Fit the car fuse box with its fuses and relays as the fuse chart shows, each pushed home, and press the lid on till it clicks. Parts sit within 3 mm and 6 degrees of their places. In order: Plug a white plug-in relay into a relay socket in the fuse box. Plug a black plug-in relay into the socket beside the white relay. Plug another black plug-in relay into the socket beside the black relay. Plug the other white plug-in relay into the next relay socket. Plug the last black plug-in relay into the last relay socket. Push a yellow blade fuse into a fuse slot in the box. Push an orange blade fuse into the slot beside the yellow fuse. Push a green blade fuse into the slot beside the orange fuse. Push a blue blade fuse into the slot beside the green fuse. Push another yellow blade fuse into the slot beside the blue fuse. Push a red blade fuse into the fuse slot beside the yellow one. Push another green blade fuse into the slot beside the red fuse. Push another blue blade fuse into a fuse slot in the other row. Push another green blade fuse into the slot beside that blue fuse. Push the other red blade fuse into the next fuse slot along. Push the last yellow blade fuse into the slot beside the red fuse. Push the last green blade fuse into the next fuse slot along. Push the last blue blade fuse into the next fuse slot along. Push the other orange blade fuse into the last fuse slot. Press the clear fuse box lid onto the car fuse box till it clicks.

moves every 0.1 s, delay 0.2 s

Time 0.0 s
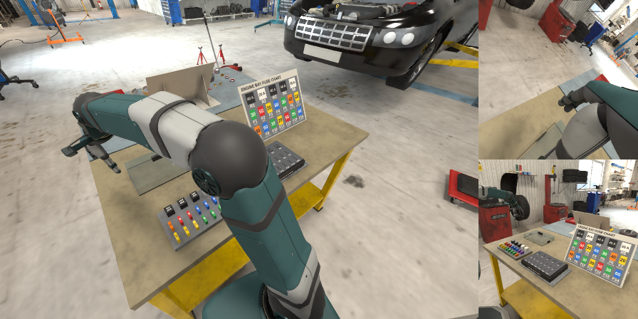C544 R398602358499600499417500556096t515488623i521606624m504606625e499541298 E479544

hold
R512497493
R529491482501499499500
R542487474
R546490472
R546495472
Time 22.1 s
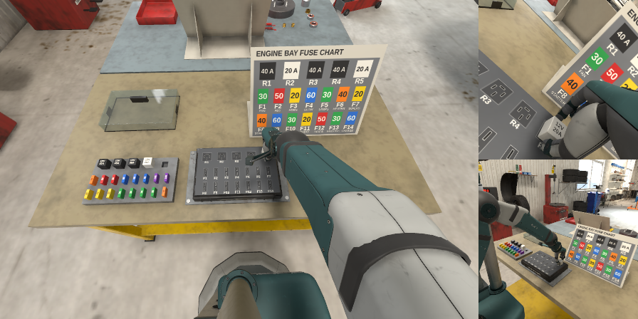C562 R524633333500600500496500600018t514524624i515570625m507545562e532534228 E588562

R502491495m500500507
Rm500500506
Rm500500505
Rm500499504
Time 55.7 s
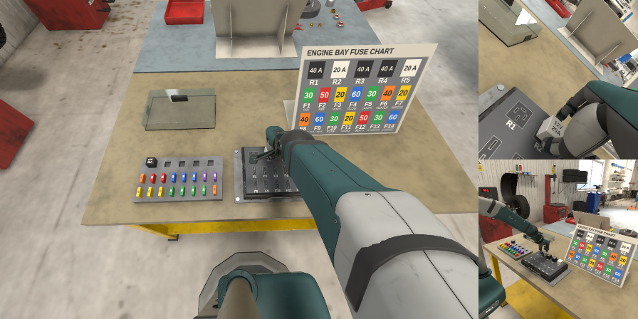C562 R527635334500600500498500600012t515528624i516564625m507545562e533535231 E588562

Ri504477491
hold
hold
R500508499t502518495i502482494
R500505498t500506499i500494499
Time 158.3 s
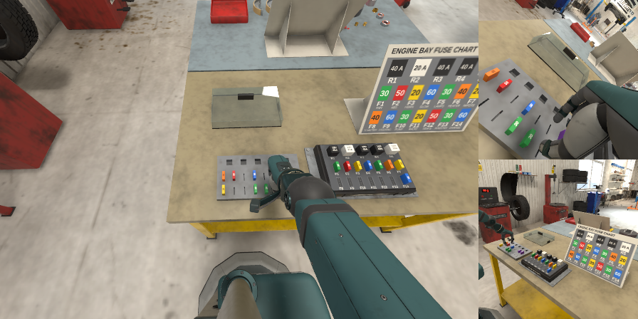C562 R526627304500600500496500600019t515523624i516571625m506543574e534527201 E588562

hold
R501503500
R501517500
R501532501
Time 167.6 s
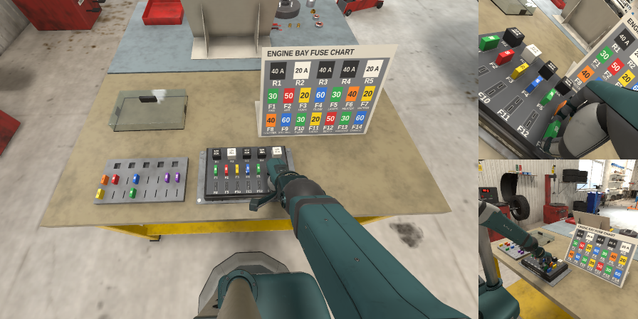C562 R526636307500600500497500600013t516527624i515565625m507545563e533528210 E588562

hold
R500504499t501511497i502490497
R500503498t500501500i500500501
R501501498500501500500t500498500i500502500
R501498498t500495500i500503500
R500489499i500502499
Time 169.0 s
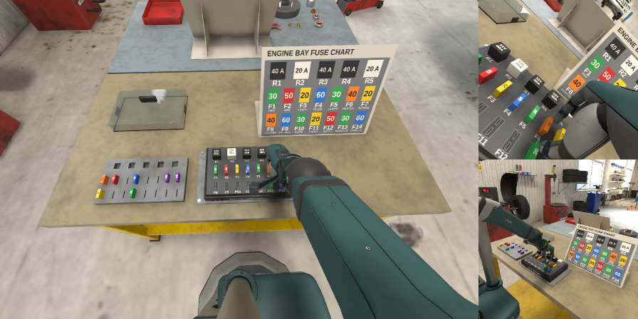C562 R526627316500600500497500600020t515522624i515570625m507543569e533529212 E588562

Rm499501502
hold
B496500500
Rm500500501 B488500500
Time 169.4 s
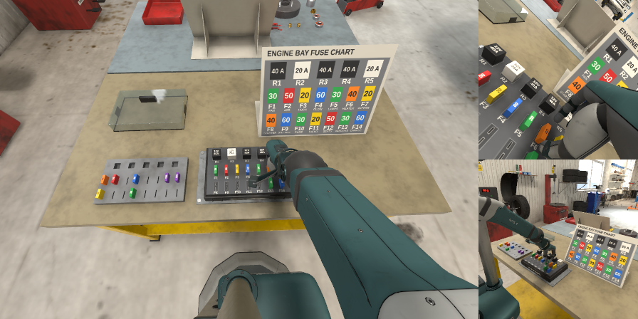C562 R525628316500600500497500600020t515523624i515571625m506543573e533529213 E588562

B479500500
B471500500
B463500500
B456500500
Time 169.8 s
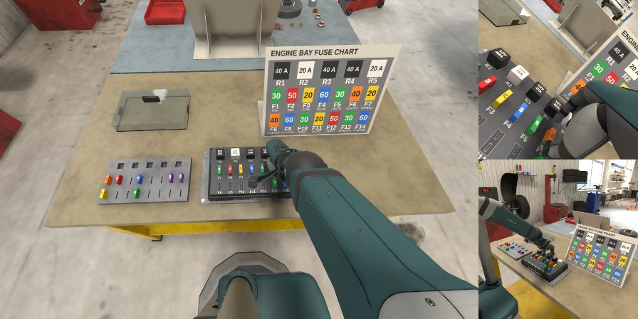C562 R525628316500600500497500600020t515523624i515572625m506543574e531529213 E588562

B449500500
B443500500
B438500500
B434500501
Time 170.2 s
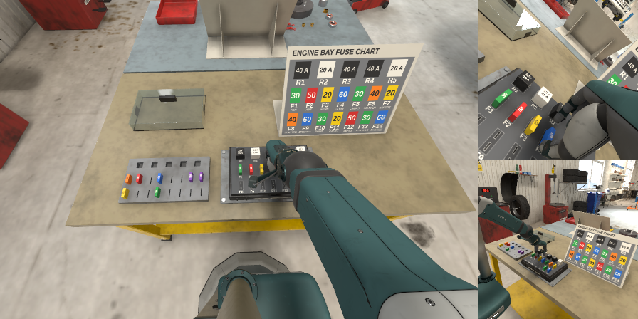C562 R525628316500600500497500600020t515523624i515572625m506543574e532529213 E588562

B430500501
B428500500
B428500500
B428500500
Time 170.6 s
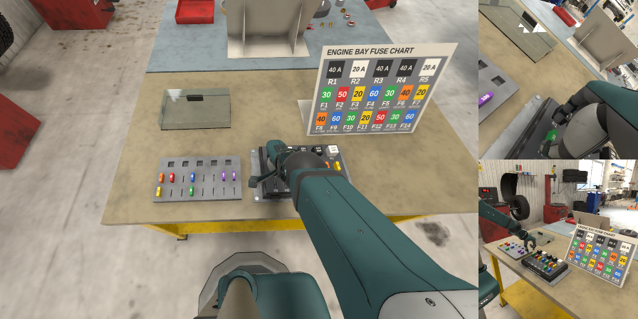C562 R525628316500600500497500600020t515523624i515572625m506543574e529529212 E588562

B429500500
B431500500
B434500501
B438500500
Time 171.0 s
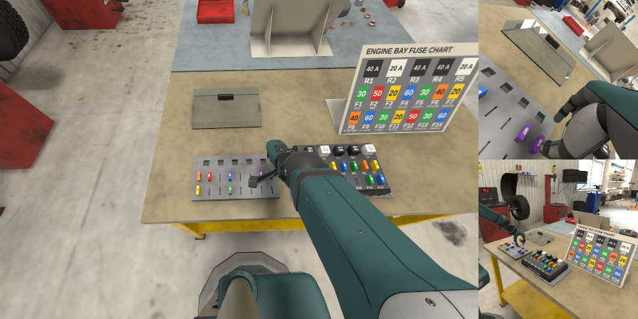C562 R525628316500600500497500600020t515523624i515572625m506543574e529529212 E588562

B444500500
B450500500
B457500500
B464500500
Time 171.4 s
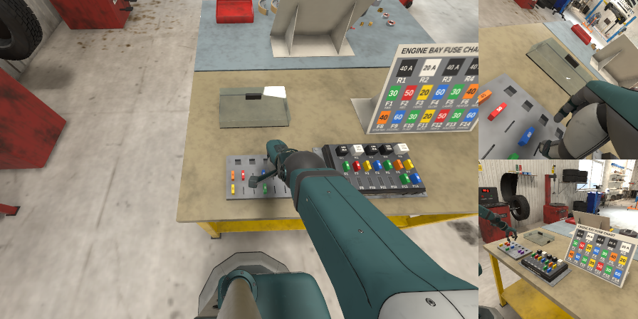C562 R526628316500600500497500600020t515523624i515572625m506543574e531529212 E588562

B472500500
B480500500
B489500500
hold
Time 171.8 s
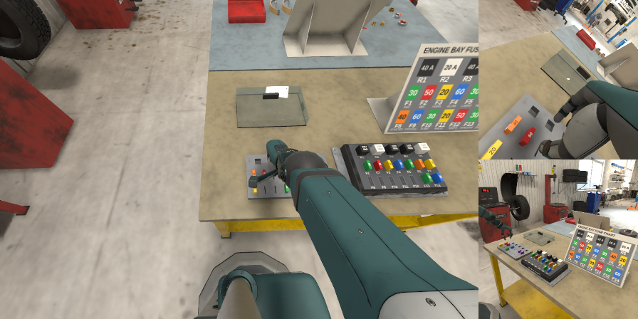C562 R526628316500600500497500600020t515523624i515572625m506543574e533529213 E588562

hold
hold
hold
R502517500
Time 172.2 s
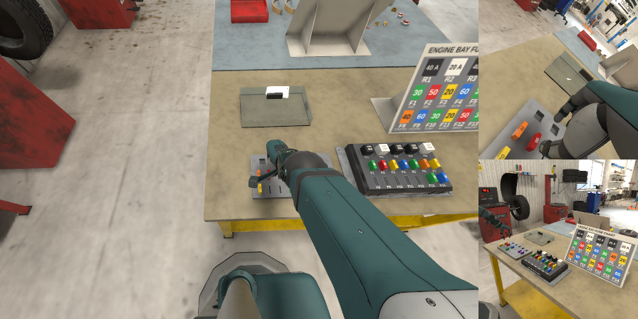C562 R525628316500600500497500600020t515523624i515572625m506543574e533529213 E588562

R504533501
R503535502
R501526501
R501517499
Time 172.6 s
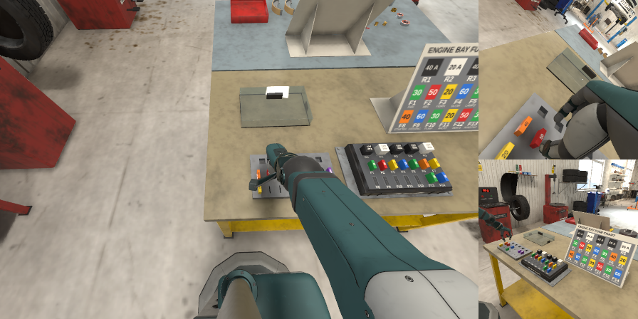C562 R526638317500600500497500600019t515523624i515572625m506543574e533530219 E588562

R500510500
R500505500
hold
hold
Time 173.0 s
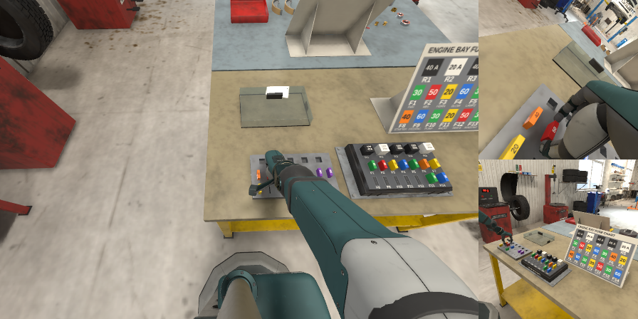C562 R526643317500600500497500600019t515523624i515572625m506543574e533531223 E588562

hold
Rt500511500i500489500
hold
Rt500511500i501488500
Rt501503499i501498499
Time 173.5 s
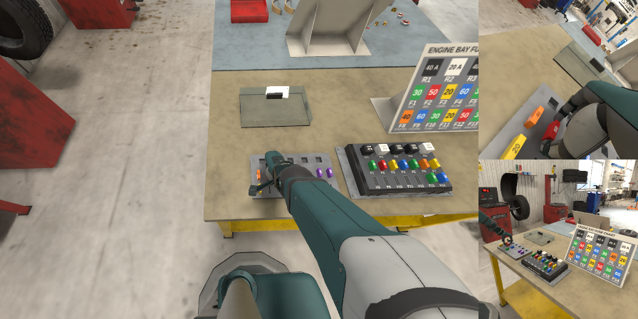C562 R526643317500600500497500600013t515527625i515567626m506543574e533531223 E588562

Rt501507497i502494497m500500498
Rt501512496i502490496m500500497
R500497500
R500490500i501489497m500500497
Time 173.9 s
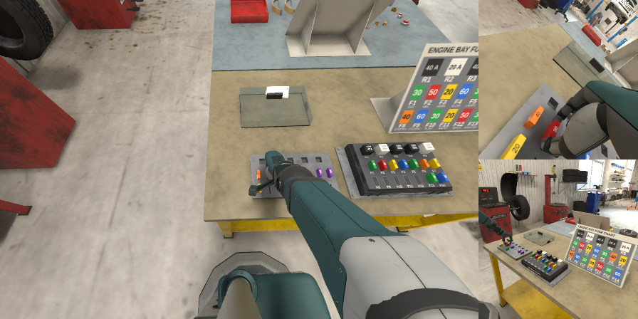C562 R526643317500600500497500600013t515527624i516566625m506544573e533531223 E588562

R500477497m500500497
R500463491m500500497
R499459482
R498468472m500500497
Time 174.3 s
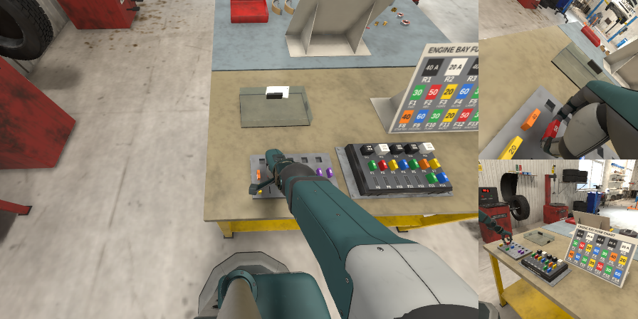C562 R526634315500600500497500600013t515527624i516566625m506544569e533529215 E588562

R499481474
R500492486
Rm500500497
hold
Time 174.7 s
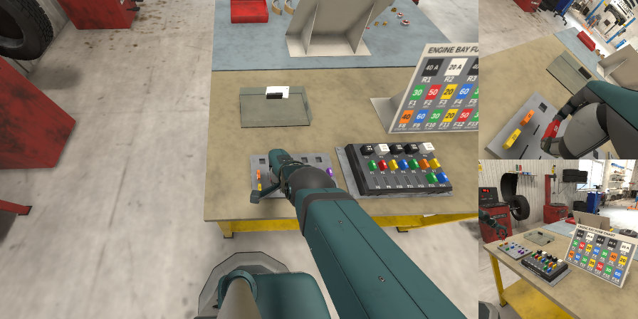C562 R526624306500600501497499600013t515527624i515566625m506544566e533527202 E588562

hold
Rt501512497m500501498 B502500500
B508500500
B516500500
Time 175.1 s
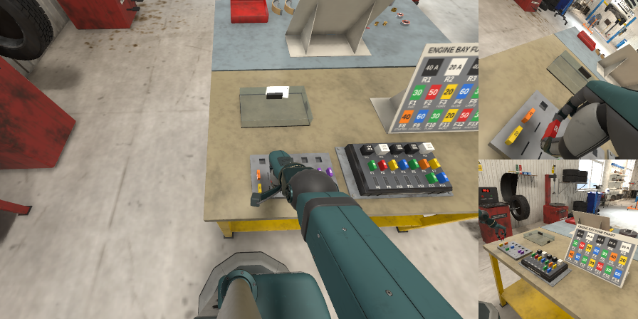C562 R526625306500600500497500600013t515527624i515566625m506544564e533527202 E588562

B526500500
B535500500
B542500500
B549500500
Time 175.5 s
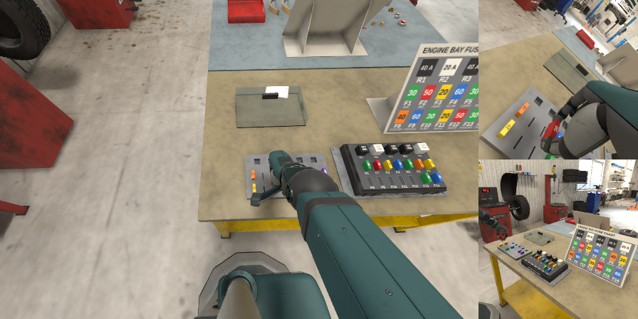C562 R526625306500600500497500600013t515527624i515566625m506545562e533527202 E588562

B556500500
B562500500
B565500500
B568500500
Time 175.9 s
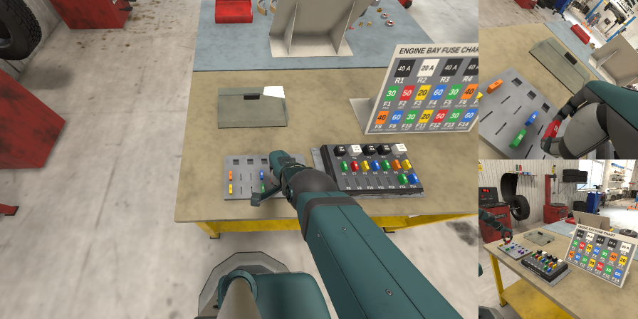C562 R526625306500600500497500600013t515527624i515566625m506545562e537527202 E588562

B571500500
B572500500
B572500500
B570500500
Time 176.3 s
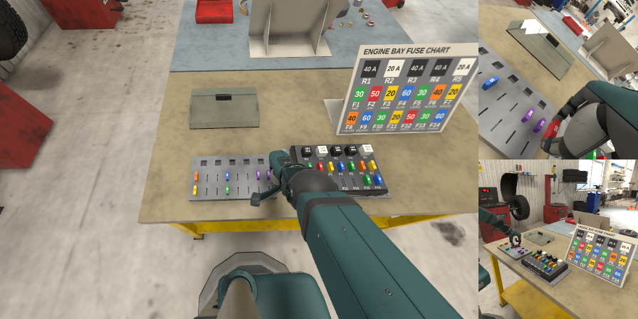C562 R526625306500600500497500600013t515527624i515566625m506545562e533527202 E588562

B567500500
B563500500
B559500500
B553500500
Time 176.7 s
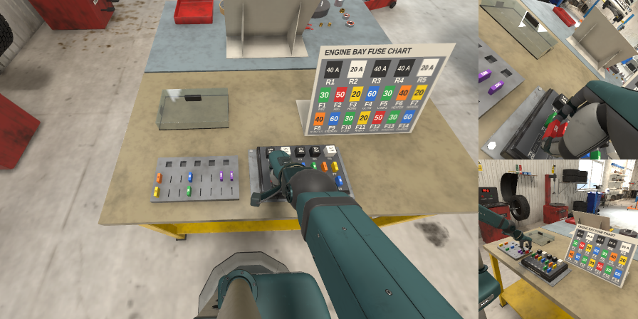C562 R526625306500600500497500600013t515527624i515566625m506545562e536527202 E588562

B546500500
B539500500
B531500500
B522500499
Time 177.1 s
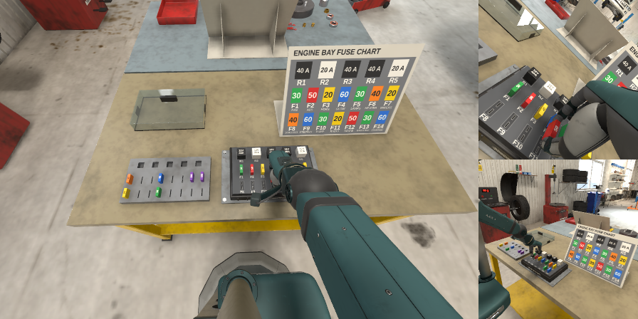C562 R526625306500600500497500600013t515527624i515566625m506545562e533527202 E588562

B513500499
hold
hold
hold
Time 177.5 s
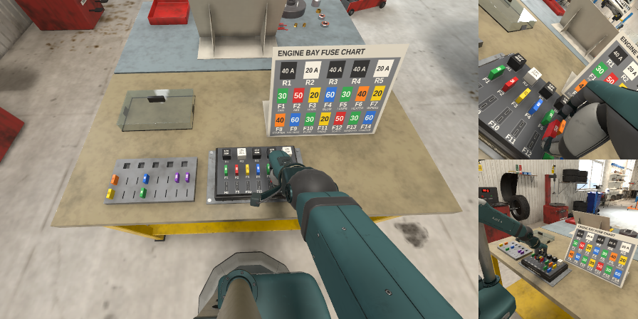C562 R526625306500600500497500600013t515527624i515566625m506545562e533527202 E588562

hold
R499508499
R498516499500499500500t503516495i502485496
R499517499t503517495i502484496
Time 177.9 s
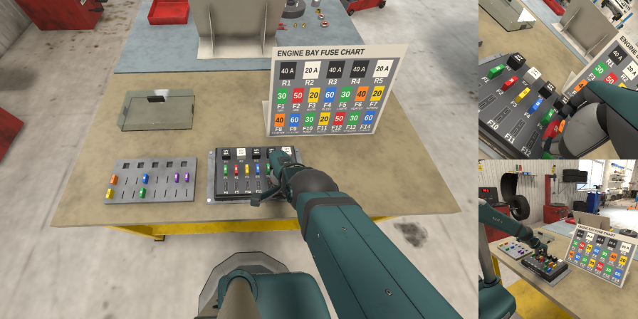C562 R526625306500600500497500600013t515527624i515566625m506545562e533527202 E588562

R500514499
R500508500t501516495i502483495
hold
hold
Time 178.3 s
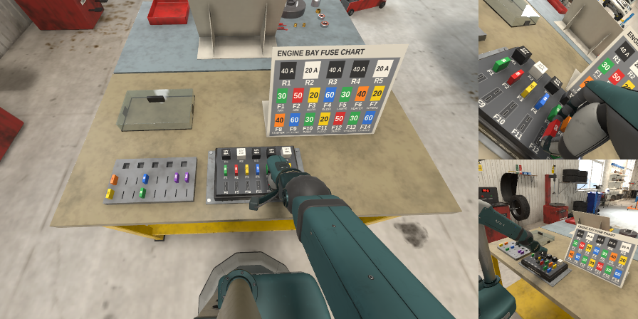C562 R526632306500600500496500600012t517528624i515567625m506545562e533528206 E588562

hold
R500500499500498499500
R499502500500497498500
R500505500
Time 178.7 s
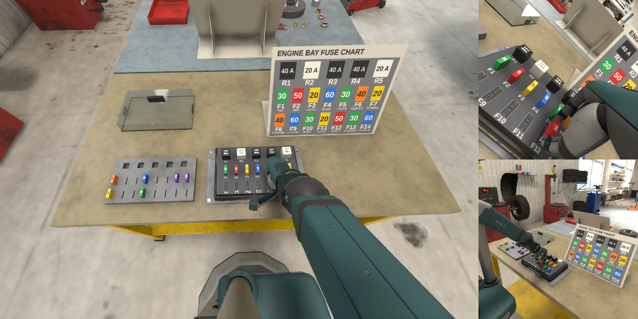C562 R526632306501600500495500600012t517528624i515567625m506545562e533528206 E588562

R500507500500499499500
R500505500
R500503500
hold
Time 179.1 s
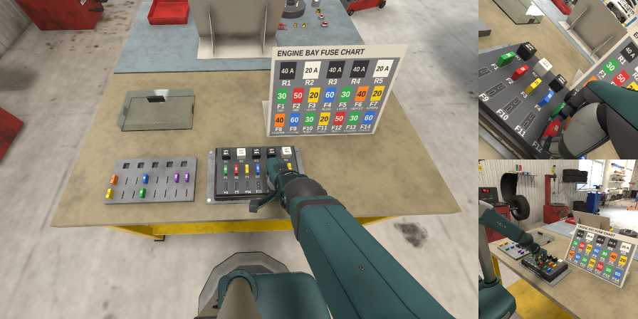C562 R525634306502600500493500600012t516528624i515566625m506545562e533528207 E588562

hold
R500506500t500518495i503481494
R500510500t500520494i503480493
R500511500
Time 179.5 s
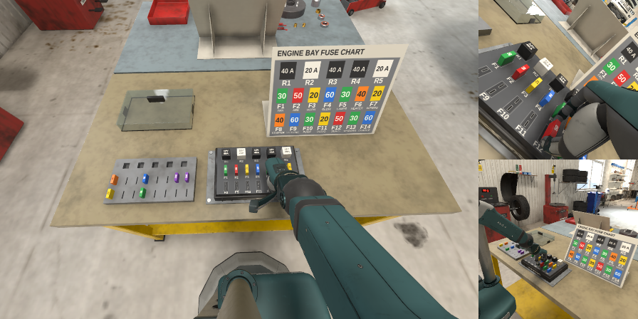C562 R526635306502600501493500600012t516528624i515566625m506545562e533528208 E588562

R500510500
hold
R500506500
hold
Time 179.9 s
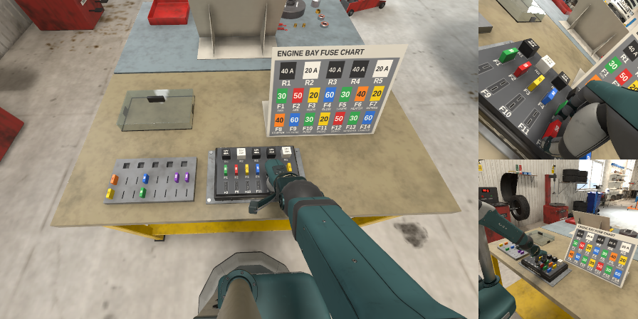C562 R526636307502600501493499600012t516528624i515565625m506545562e533528210 E588562

hold
R500504499t500511498i502490498
R500502498t500499500i500499500
R500501498t500498500i500502500
R500499499t500496500i500503500
R500489499
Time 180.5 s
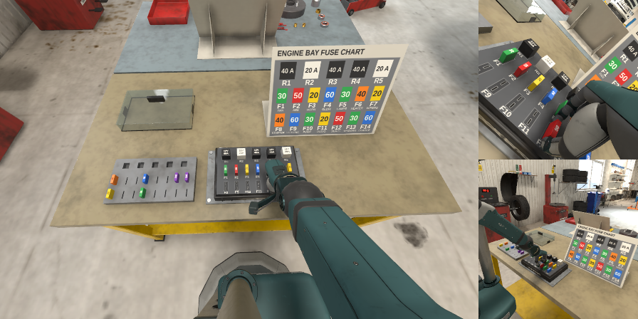C562 R526636306502600501493499600015t516526624i515568625m506545562e533528209 E588562

R500480499
R501478497500502501500
R502483496500504502500m500500502
R502491497t500499500m500499506
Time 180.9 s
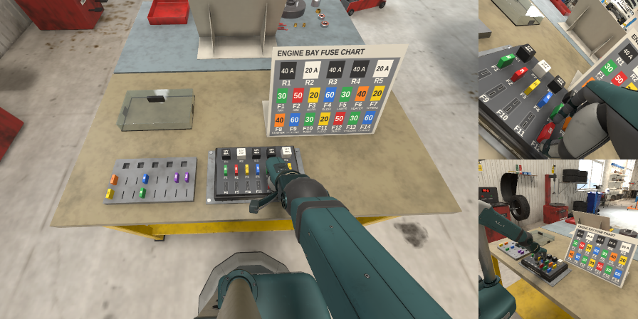C562 R526630305502600501494500600019t516524624i515570625m506545562e533527204 E588562

Ri500501500m500498507
Rm500499507
Rm500500505
Rm500501504
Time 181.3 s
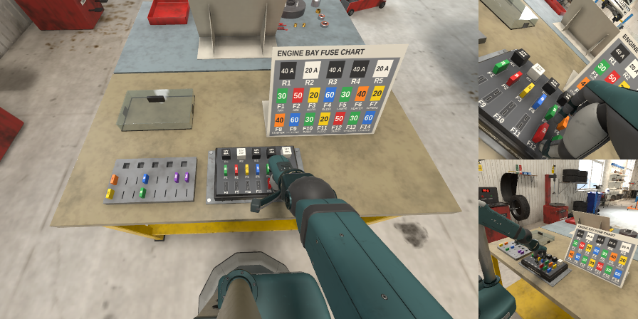C562 R526627304500600500496500600019t516523624i515571625m506543569e533527201 E588562

Rm500500502 B496500500
Rm500500502 B489500500
B479500500
B471500500
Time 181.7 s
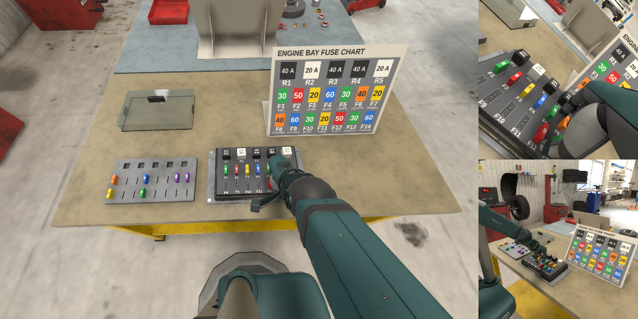C562 R526627304500600500496500600019t516523624i515571625m506543573e534527201 E588562

B463500500
B456500500
B449500500
B444500500
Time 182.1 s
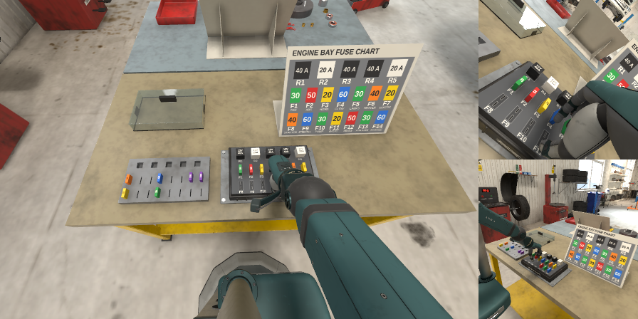C562 R526627304500600500496500600019t516523624i515571625m506543574e536527201 E588562

B438500500
B434500500
B431500500
B429500500
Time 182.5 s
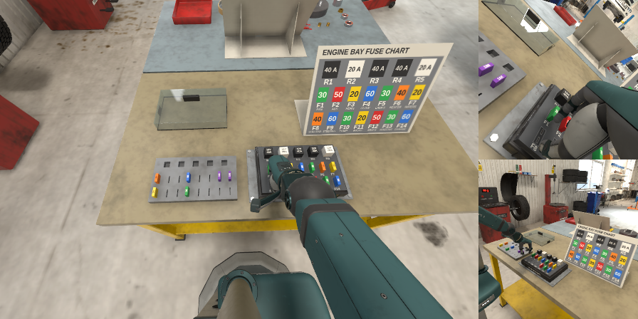C562 R526627304500600500496500600019t516523624i515571625m506543574e537527201 E588562

B428500500
B428500500
B429500500
B431500500
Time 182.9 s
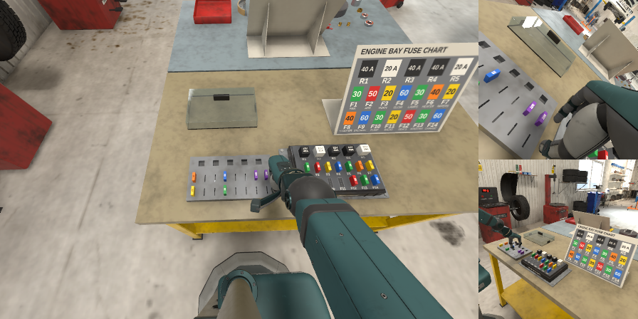C562 R526627304500600500496500600019t516523624i515571625m506543574e537527201 E588562

B434500500
B438500500
B443500500
B449500500
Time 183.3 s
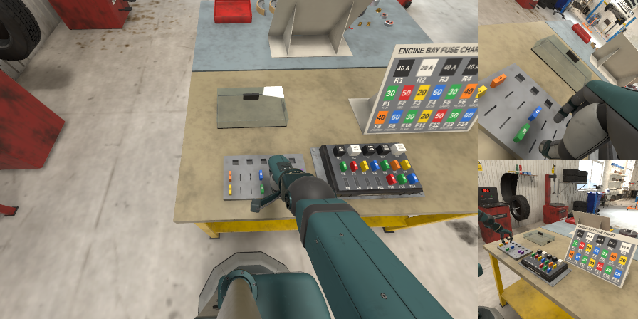C562 R526627304500600500496500600019t516523624i515571625m506543574e536527201 E588562

B456500500
B463500500
B470500500
B478500500
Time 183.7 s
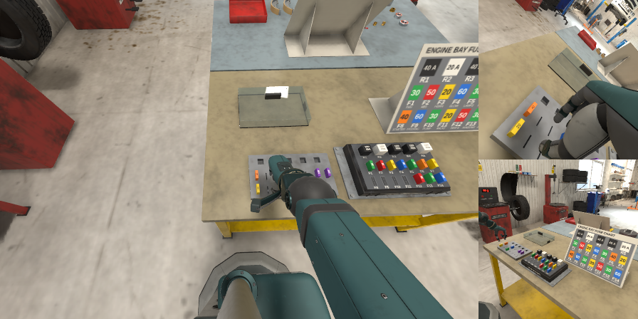C562 R526627304500600500496500600019t516523624i515571625m506543574e535527201 E588562

B487500500
hold
hold
R502516500 B500500500
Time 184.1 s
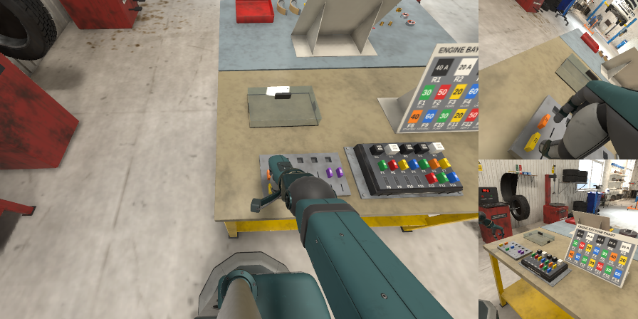C562 R526627304500600500496500600019t516523624i515571625m506543574e533527201 E588562

R502532500499501500500
R501534500
R501526499
R500517499
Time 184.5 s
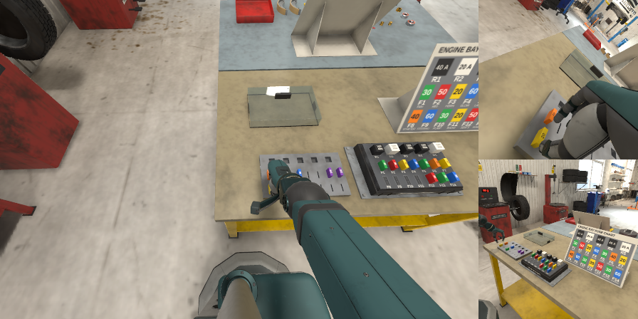C562 R527639304500600499497501600019t516523624i515571625m506543574e533528208 E588562

R500511500
hold
hold
Ri500501500
